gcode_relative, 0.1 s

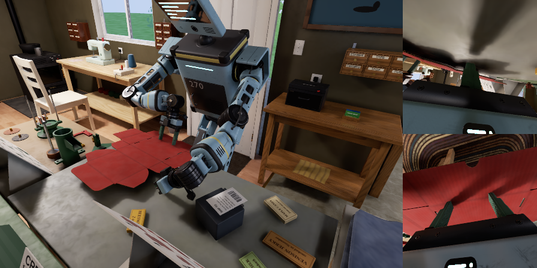R 368 -49 813, 38 0 -93, -1 100 0, 83. L 652 168 828, -3 -79 -61, 100 -4 0, 0. Base. Camera 1112 695 1424, -72 -50 -48, -58 81 2

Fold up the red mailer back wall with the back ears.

T2 G91 G1 X0.1 Y-0.6 Z-0.5 A0.5 B0.2 C-0.5 S0.0
